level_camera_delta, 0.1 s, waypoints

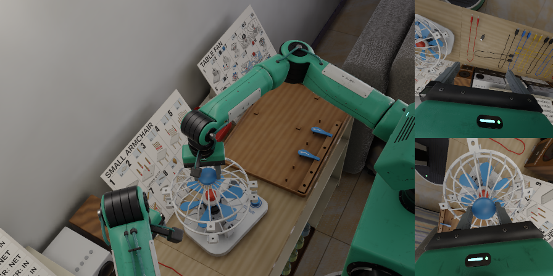R -105 1016 713, 0 100 0, -100 0 -3, 52. L -224 894 420, 0 100 0, -48 0 -88, 110. Base. Camera 1322, -8 76 64, 99 10 0

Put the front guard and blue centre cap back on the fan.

R499520498499502500490 L501500501500500500500 B500501500
